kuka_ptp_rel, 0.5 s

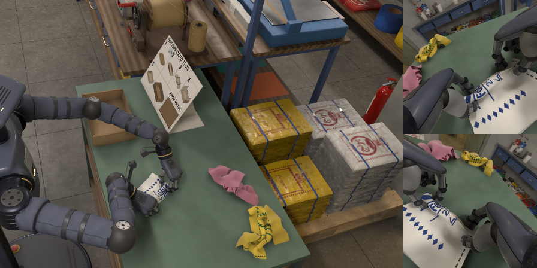R joints 88 37 -113 118 39 -85 137, 512 -145 857, 16 16 -97, 77 -64 2, 20, tips 16 27 124, 24 62 126, 6 62 125, -10 41 66, -21 39 59. L joints 72 9 -80 55 99 -55 -25, 609 -71 858, -19 -11 -97, -43 90 -2, 17, tips 15 -27 125, 24 -56 125, 6 -62 126, -10 -40 66, -21 -39 60. Torso joints 669. Base. Camera 226 -1037 2270, 33 62 -72, 93 -36 11

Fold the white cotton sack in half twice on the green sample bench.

R: PTP_REL {A1 -0.26, A2 -0.35, A3 0.15, A4 0.53, A5 -0.08, A6 -0.74, A7 0.56}
R: GRIP(0.0)
R: SET_thumb({thumb_x -0.1, thumb_y 4.6, thumb_z 0.0})
R: SET_index({index_x -0.4, index_y -8.0, index_z -0.4})
R: SET_middle({middle_x 0.2, middle_y -6.2, middle_z -0.1})
L: PTP_REL {A1 -0.23, A2 1.15, A3 0.03, A4 1.46, A5 -0.20, A6 0.06, A7 0.34}
L: GRIP(0.0)
L: SET_thumb({thumb_x 0.0, thumb_y -7.5, thumb_z -0.3})
L: SET_index({index_x 0.9, index_y 8.2, index_z -1.6})
L: SET_middle({middle_x 0.5, middle_y 6.9, middle_z -0.3})
